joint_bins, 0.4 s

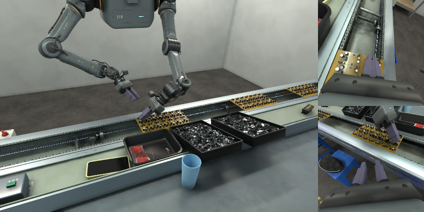R joints 35 44 -115 114 48 -34 -150, 339 -68 53, 70 46 -55, 62 -77 13, 26. L joints 38 -11 4 28 -65 -51 155, 519 -83 32, -11 -72 -69, -99 0 15, 2. Torso joints 473. Base. Camera 1331 -337 595, -80 34 -50, 38 92 2

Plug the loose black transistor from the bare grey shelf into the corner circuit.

128 128 128 128 128 128 128 70 129 128 128 124 131 130 124 8 128 128 128 128
